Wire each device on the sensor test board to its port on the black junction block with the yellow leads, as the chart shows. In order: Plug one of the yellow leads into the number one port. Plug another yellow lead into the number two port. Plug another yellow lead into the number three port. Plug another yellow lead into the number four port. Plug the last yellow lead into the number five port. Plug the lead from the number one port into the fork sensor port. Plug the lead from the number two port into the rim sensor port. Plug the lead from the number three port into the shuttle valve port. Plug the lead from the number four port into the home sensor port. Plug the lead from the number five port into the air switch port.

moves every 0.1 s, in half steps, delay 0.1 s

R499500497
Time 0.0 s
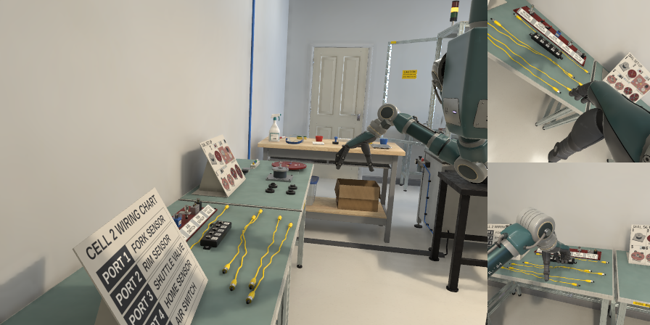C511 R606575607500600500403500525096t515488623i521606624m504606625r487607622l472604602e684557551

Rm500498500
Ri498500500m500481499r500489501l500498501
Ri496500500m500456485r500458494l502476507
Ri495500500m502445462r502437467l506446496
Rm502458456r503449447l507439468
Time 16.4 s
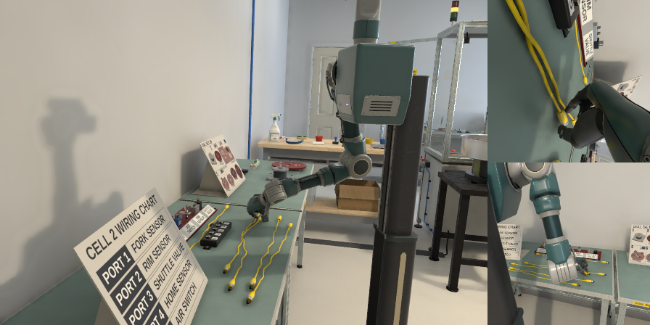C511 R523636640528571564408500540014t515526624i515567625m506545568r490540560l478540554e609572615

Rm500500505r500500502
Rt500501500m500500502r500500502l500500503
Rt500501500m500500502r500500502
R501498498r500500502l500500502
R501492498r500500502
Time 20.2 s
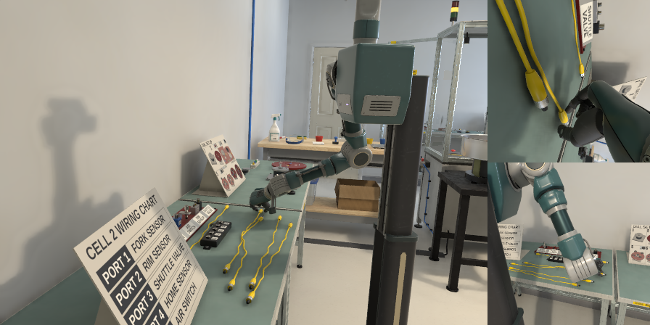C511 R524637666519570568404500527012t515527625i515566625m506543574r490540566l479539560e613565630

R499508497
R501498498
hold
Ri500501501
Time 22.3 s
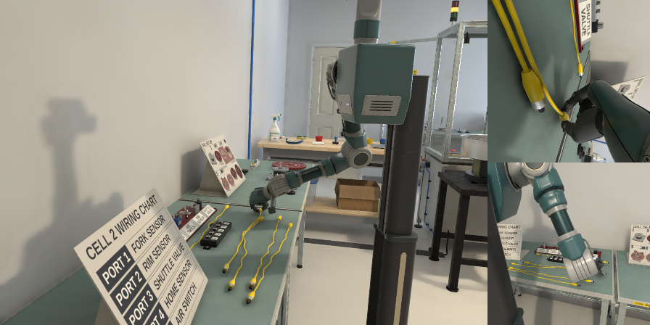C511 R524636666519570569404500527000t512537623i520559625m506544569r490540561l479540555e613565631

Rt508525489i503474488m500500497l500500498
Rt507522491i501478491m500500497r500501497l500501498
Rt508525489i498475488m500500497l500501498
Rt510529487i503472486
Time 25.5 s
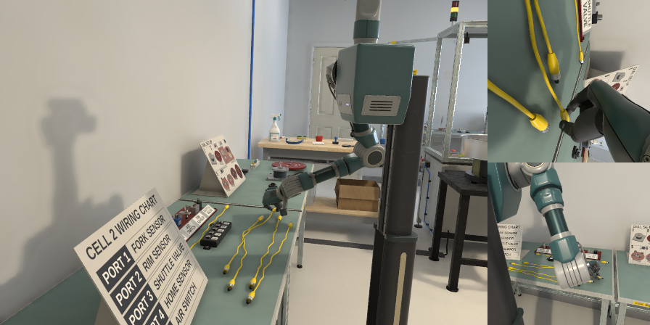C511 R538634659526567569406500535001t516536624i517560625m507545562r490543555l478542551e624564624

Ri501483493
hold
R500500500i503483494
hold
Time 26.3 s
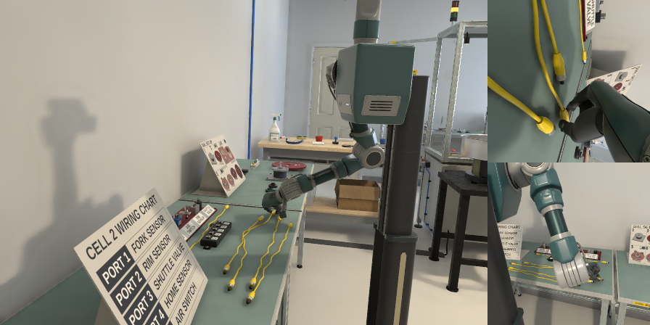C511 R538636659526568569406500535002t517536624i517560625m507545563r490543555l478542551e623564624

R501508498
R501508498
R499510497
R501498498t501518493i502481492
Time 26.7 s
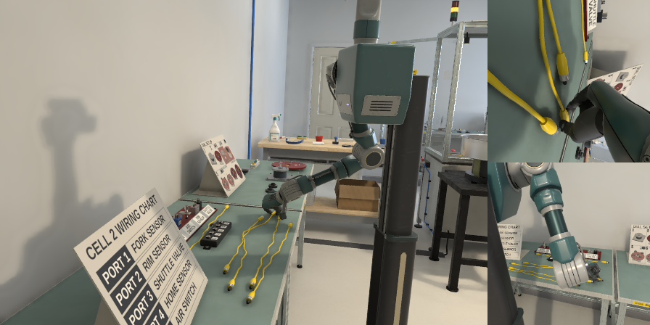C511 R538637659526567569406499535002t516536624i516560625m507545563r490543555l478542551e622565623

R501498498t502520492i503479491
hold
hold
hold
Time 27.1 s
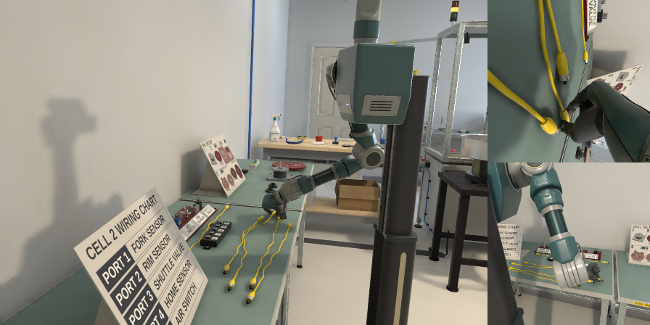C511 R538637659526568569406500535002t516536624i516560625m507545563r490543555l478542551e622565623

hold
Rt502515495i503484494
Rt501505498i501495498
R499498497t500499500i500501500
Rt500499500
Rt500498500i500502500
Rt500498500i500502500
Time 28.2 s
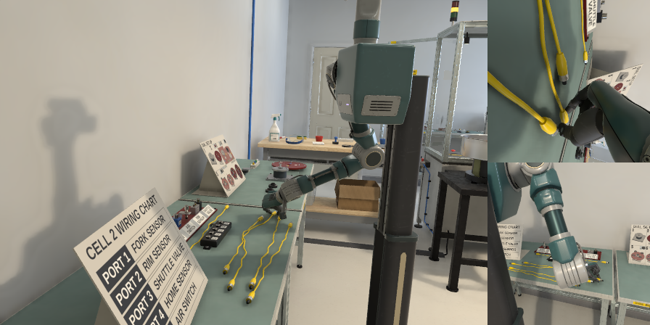C511 R538637659526568569406500535012t516529624i515566625m507545565r490542556l478541551e622565623

Rt500499500m500498506r500499507l501499506
Rm500500503r500499505
Rm499500502r500500504l500499504
Rm499500502r500500502
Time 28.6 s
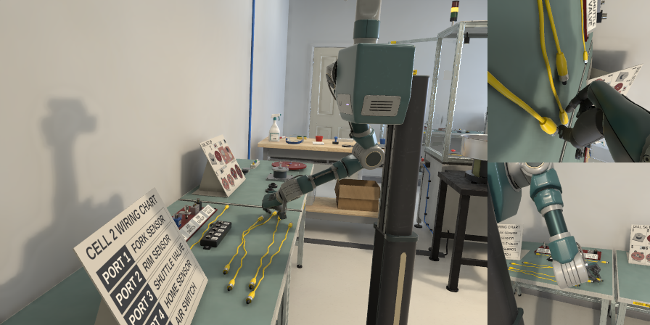C511 R538637659526568569406500535014t515527624i515567625m507544572r490540564l479540558e622565623

R500498500
R500492500m500500502
R501482498
R499468497
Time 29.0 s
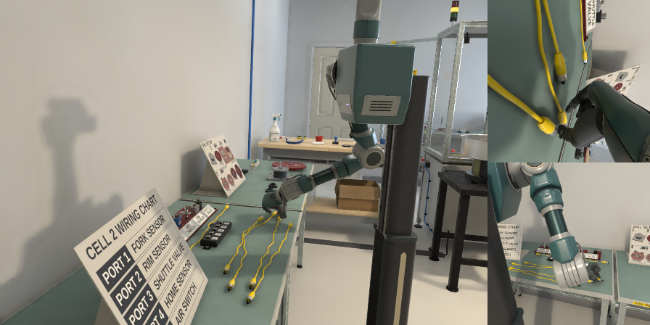C511 R538636659526568569406500535014t515527624i515567625m506544574r490540566l478539560e622565623

R499458497
R499470497
hold
hold
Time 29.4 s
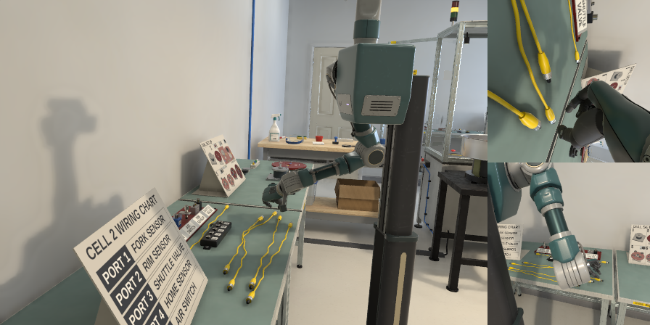C511 R538629659526568569406500535014t515527624i515567625m506544574r490540566l478539560e625563624

hold
R496476500t500502500i500497500
R486454503500498500500t500507498i501492498m500500498r500500499l501500499
R449448517498494499500t500502500i500497500m500500501r499500500l501500500
R404458531497492501500t500498500i500502500m500500501e433512545
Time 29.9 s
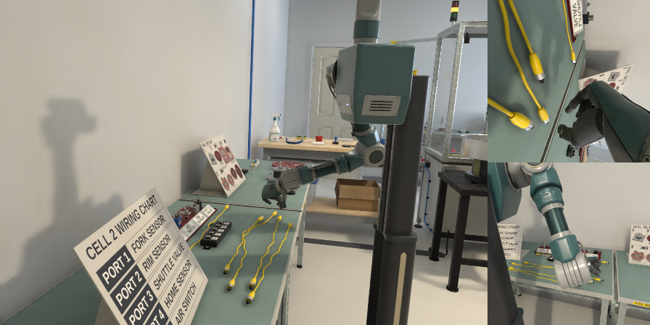C511 R537625660525568569406500535010t515529624i515564625m506544574r490540566l479539559e625562625

R373474543497490501500t500496501m500500501r500500501
R364494546497490501500
R364504546497490501500
R368510544497488501500
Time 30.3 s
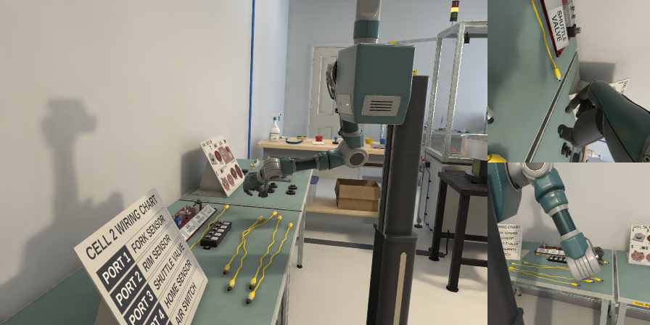C511 R513620668521569569404500529012t515527624i515566625m506544574r490540566l479539560e607566634

R385526538499488502500
R411540531498492503500
R449550517498494503500
R481548504
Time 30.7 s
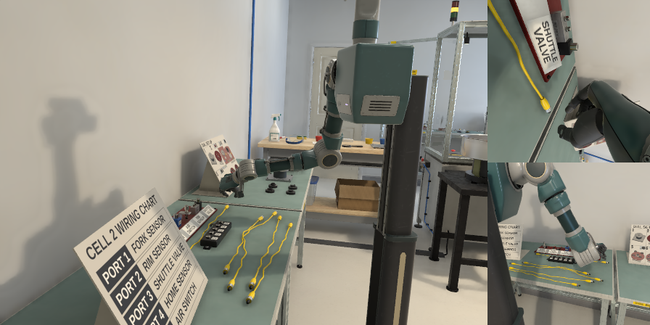C511 R488625677516570570402501522013t515527624i515566625m506544574r490540566l479539560e585567636

R500532496
hold
R504500498
R503500499
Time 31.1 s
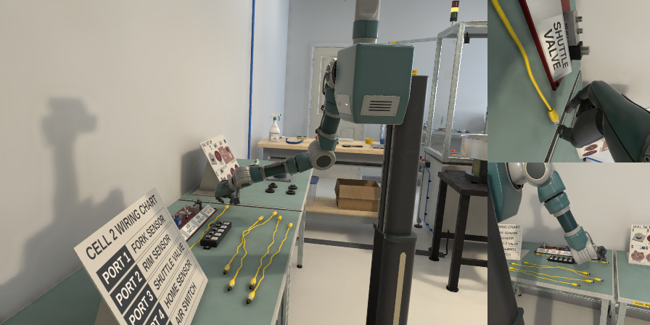C511 R485632677514571569402500521013t515527624i515566625m506544574r490540566l479539560e580568634

hold
R503500499
R503502499
R504506498
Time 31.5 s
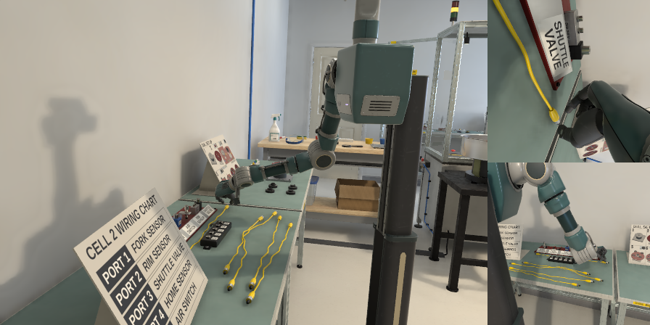C511 R485632677514571569402500520013t515527624i515566625m506544574r490540566l479539560e580568634

R502508497
R502510497
R501510498
R503510499
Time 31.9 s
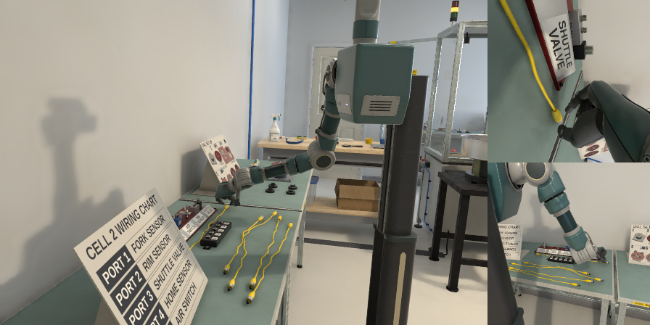C511 R486634677514571569402500520013t515527624i515566625m506544574r490540566l479539560e580568633

R503510499
R502510497
R502510497
R501510498
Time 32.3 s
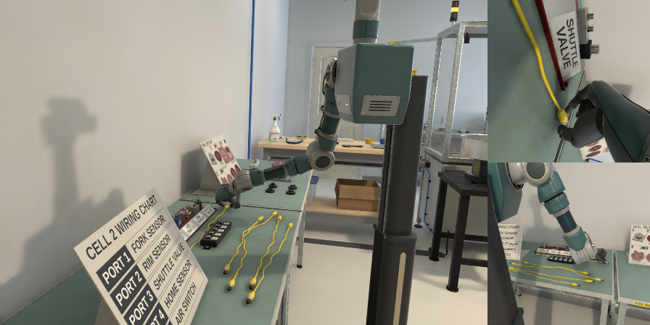C511 R486637677514571569402500520013t515527624i515566625m506544574r490540566l479539560e579569632

R501510498
R504498498
Rt501501500i500501501
hold
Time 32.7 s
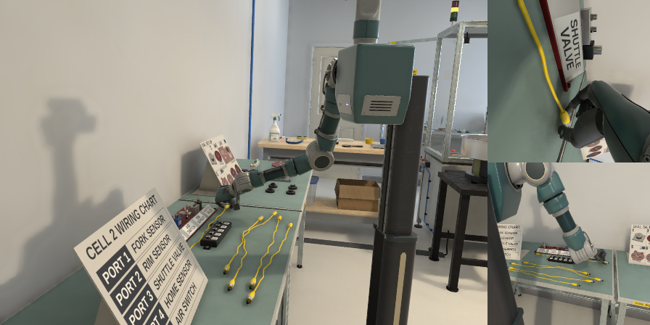C511 R486637677514570569402500520013t514527624i515566625m506544574r490540566l479539560e578569632

R501498498
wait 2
Rt500502500i500497500
Rt500504500i500494500
Rt500504500
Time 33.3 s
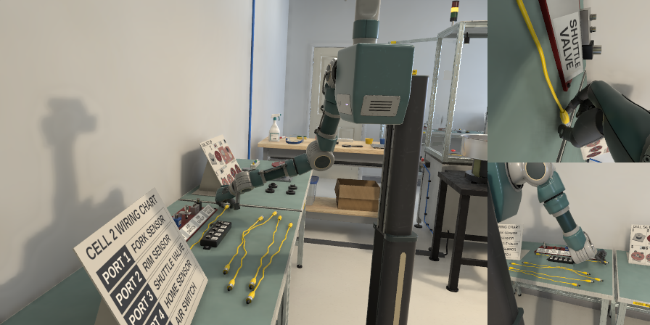C511 R486637677514571569402500520011t515528624i515565626m506543574r490540566l479539560e579569632

Rt500504500i501493499
Rt500504500i501493499
Rt500504500i501494500
Rt500506498i501493498
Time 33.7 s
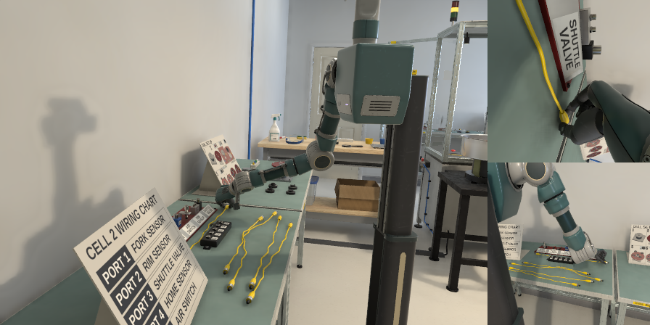C511 R486637677514571569402500520004t515532624i516559626m506543574r490540566l479539560e579569632

Rt502520492i504480491m500500497r500500498l500500498
Rt504532485i507468482r500500497l500500497
Rt503527488i505472486m500500497l501500497
Rt503529487i505469484m500500497r500500497l501501497
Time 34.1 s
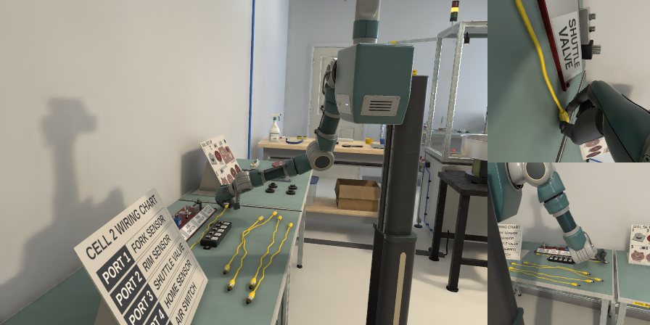C511 R486637677514571569402500520001t515535623i516558625m506544572r490540564l479539557e579569632

Rt503522491i505476489m500500497r500500497
Rt502516494i503481492m500500497l500500498
Rt502515495i503483493m500500497r500500497l500500498
Rm500500497l500500498
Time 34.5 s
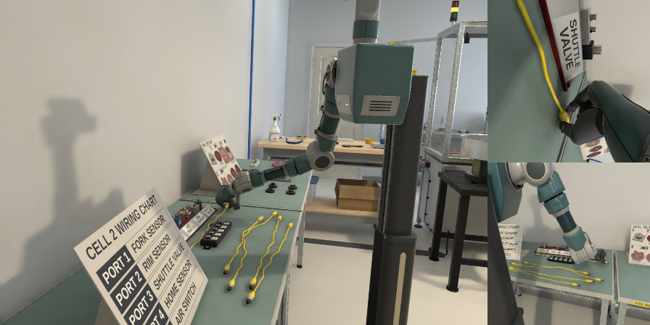C511 R486637677514571569402500520002t515534624i516558625m506544568r490540561l479539555e579569632

Rm500500497r500501497l500501498
Rm500500497l500501498
hold
R503498499i503484494m500501498r499501499l500501499
R503494499
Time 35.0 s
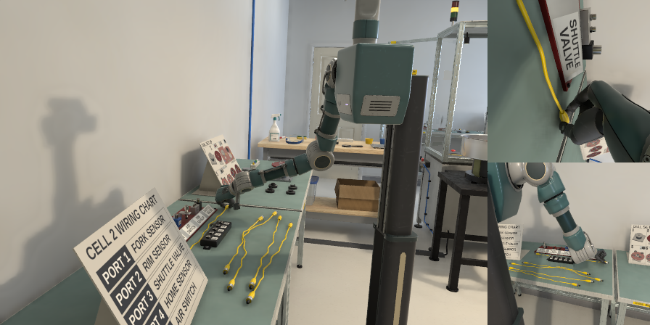C511 R486637677514571569402500520002t515534624i516558625m507544564r490541558l479541552e579569632

R501490498
R500480496r500501499l500501499
R500472493
R499468490500500500500
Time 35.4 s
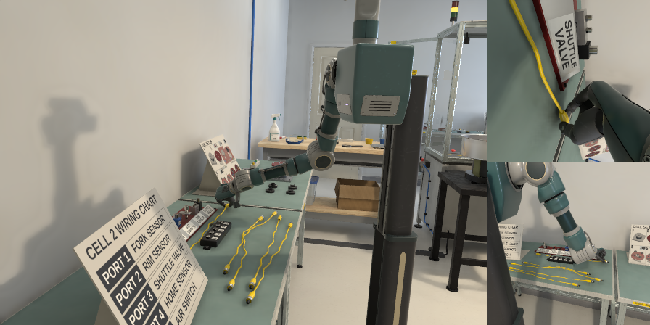C511 R486635677514571569402500520003t515534624i516558625m507545563r490542557l478542551e579569632

R500468488
R501478491
hold
R501498498
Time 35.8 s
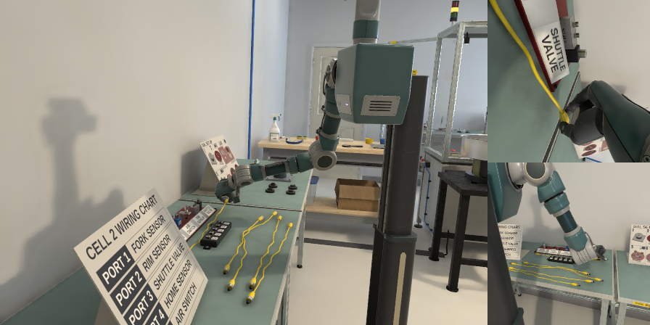C511 R485630675514571569402500520003t515534624i516558625m507545563r490542556l478542551e581568633

hold
hold
Rt503516494r500501499
R503498499
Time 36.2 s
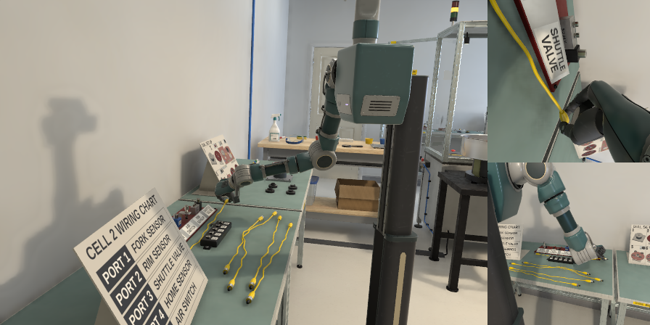C511 R485630676515571569402500520003t515534624i516558625m507545563r490542556l478542551e581568633

hold
R503496499
hold
hold
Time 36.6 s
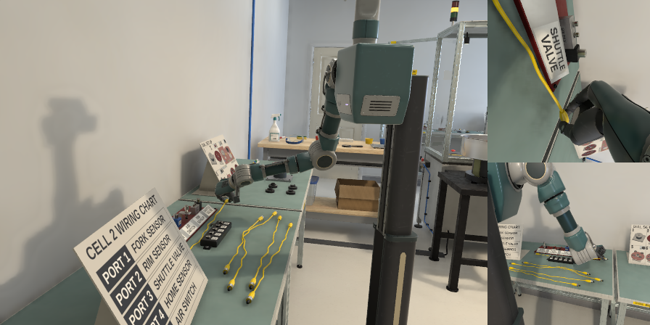C511 R485630676515571569402500520003t516534624i516558625m507545563r490543556l478542551e581568633

hold
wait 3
R503480492494498501500
R498458480486496503500
R490438456473494504500
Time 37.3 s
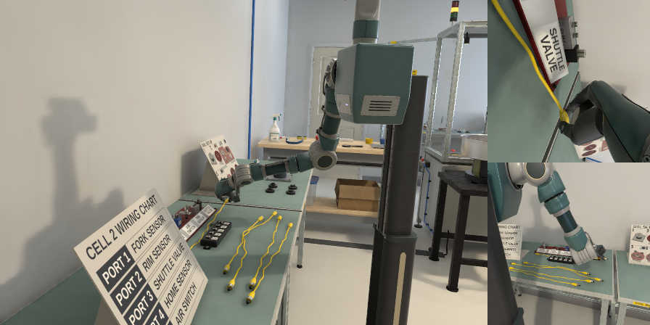C511 R485628675514572568402500520003t516534624i516558625m507545563r490543556l478542551e582568634

R481432429461492506500
R470440405455492507500t503517494i503482492
R464456389451492507500t503521492i504478490
R459468382448498507500t503525490i504475488
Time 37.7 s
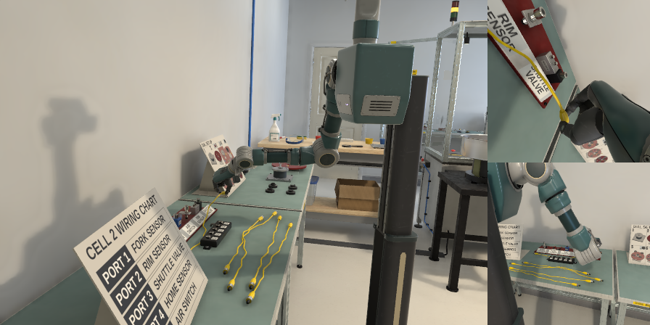C511 R481616662508587549401500515003t516534624i517558625m507545563r490543555l478542551e584567637

R458472383447508509500t503529488i505472486
R458476383446518511500t502527489i505474487m500500499
R460478384445526512500t501519493i503481492r500501499
R461480383443532516500t501515495i502484494
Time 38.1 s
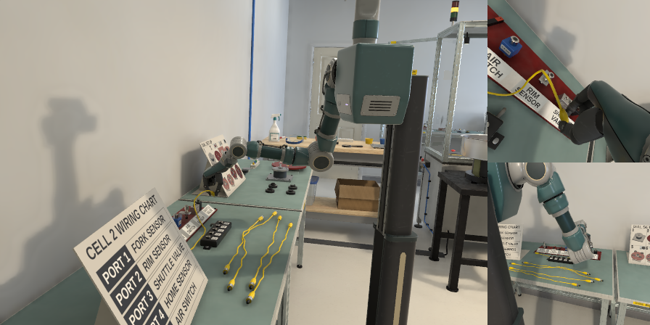C511 R472611636503599513402500519002t517534624i517557625m507545563r490543555l478542551e578570629

R463482384443534518500e483520423
R464484385446534522500r499500500e496512450
R470486386446530525500t501518493i503482492e509506482
R493496389446510525500t501522491i504478490r500500501e530502509
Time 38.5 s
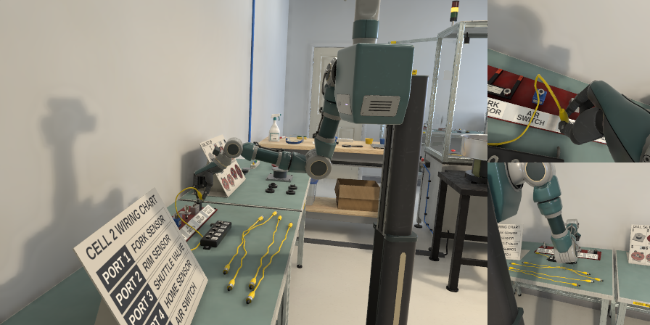C511 R463607610488596473409500542003t517534624i516558625m507545562r490544555l478542550e574574614

R517506399449486524500t502525490i505475488e542498527
R541518431460462517500t503529487i506472485e538488560
R554526463472446511500t503533484i506467481e523478583
R550536485480440506500t503535482i507466480e496474578
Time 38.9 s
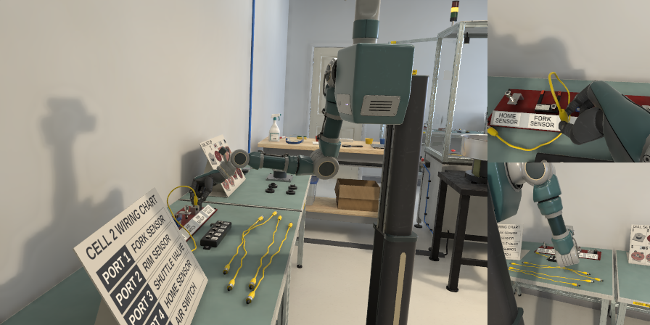C511 R464608588478578441407501536002t517534624i516557625m507545562r490543556l478542551e581574619

R540548492483440504500e469474556
R524550496486448503500
R510546499490462501500
R503528499494478501500
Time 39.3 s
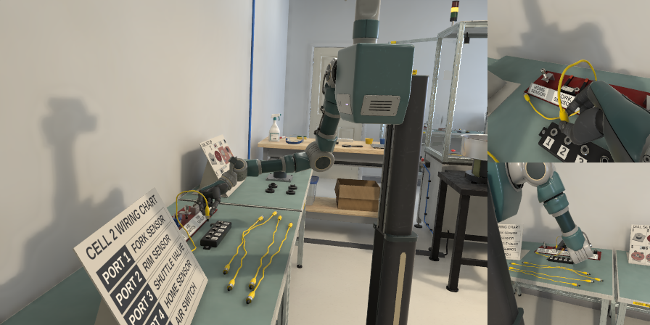C511 R473617585504569427400501496001t516535623i516557625m507545562r490543556l478542551e576569630

R502510501
Rt504533483
Rt502526489i505473487r500500499
Rt501518493i503480491m500501499l500500499
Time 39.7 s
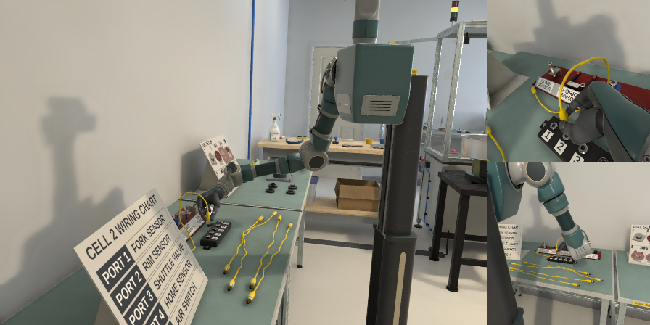C511 R474620585511567426401500486001t516535623i516557625m507545562r490543556l478542551e572569629

Rt501515495i503484494
Rm500501500
Rm500500501l500500501
hold
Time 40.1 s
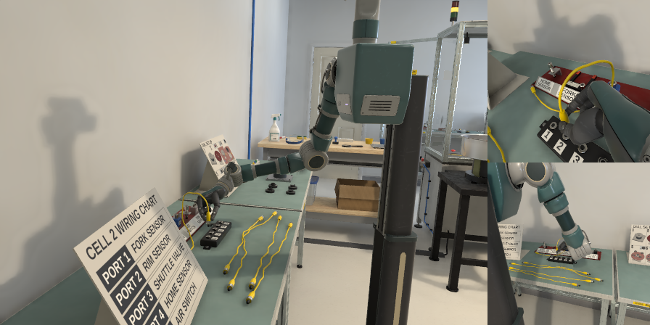C511 R474620585511567426401500486003t516533624i517558625m507546561r490543555l478542550e572569629

hold
hold
hold
hold
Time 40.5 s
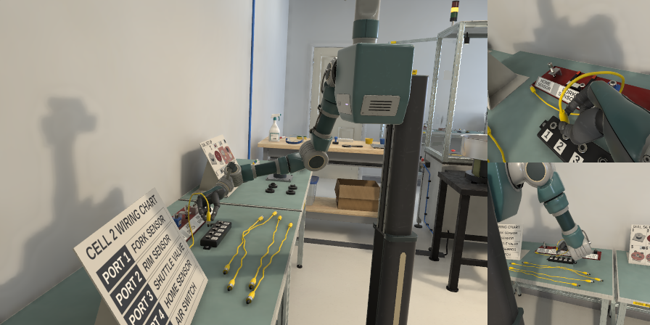C511 R474620585511567426401500486003t516533624i518558625m507546562r490543555l477542551e572569629

hold
hold
hold
hold
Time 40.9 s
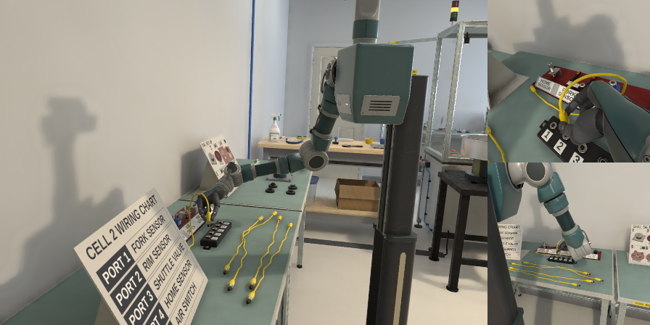C511 R474620585511567426401500486003t516533624i518558625m507546562r490543555l477542551e572569629

hold
hold
hold
hold
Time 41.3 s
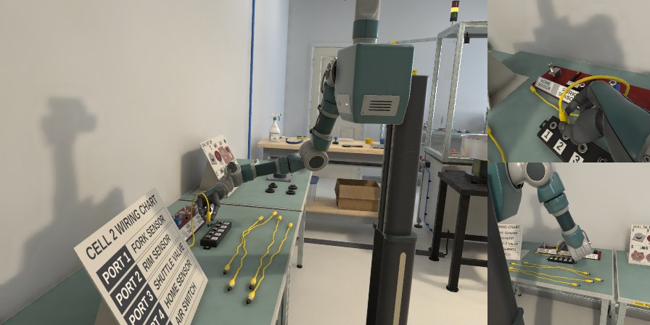C511 R474620585511567426401500486003t516533624i518558625m507546562r490543555l477542551e572569629

hold
R503500488504498500500
R505500477507498500500
R505502465511500502500
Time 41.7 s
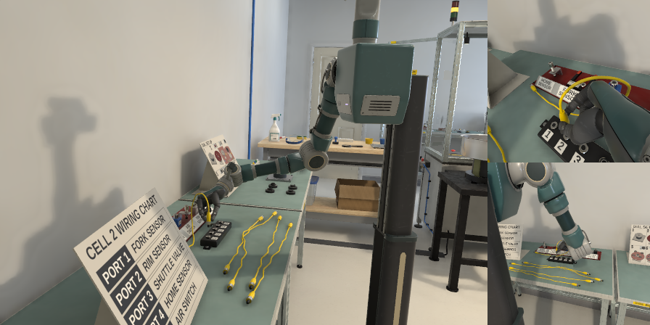C511 R474621584511568428401501485003t516533624i518558625m507546562r490543555l477542551e572569629

R507504459512500500500
R505506463509500501500
R505508470506500502500
R504510479
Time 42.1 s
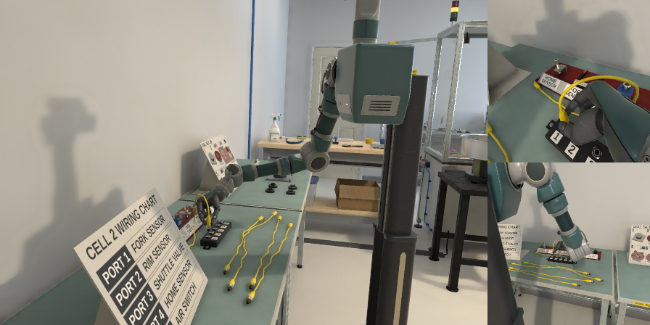C511 R475622577511573432401501485003t516533624i518558625m507546562r490543555l477542551e572569628

R504512486t502516494m500499500r500500501l501500500
R504512493
R504510498
R503508499
